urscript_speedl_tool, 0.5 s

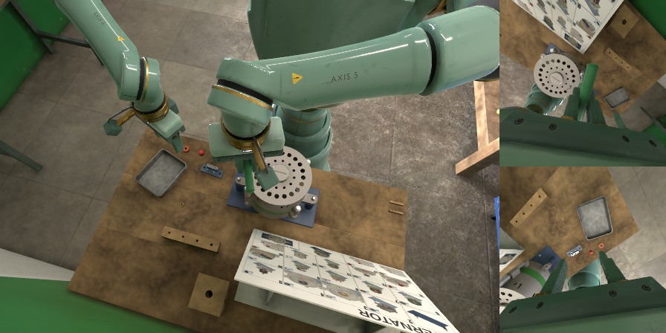R -192 592 337, 0 100 0, -76 0 65, 58. L -3 480 218, 1 100 0, -99 1 -12, 14. Base. Camera 1574, 0 91 41, 100 0 0

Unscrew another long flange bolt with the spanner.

speedl(in_tool([0.000, 0.000, 0.000, 0.00, 0.00, 0.00]), a=5) # right
rq_move(120) # right
speedl(in_tool([0.001, -0.001, -0.011, 0.00, -0.02, -1.29]), a=5) # left
rq_move(255) # left
set_base([0.000, 0.000, 0.000])
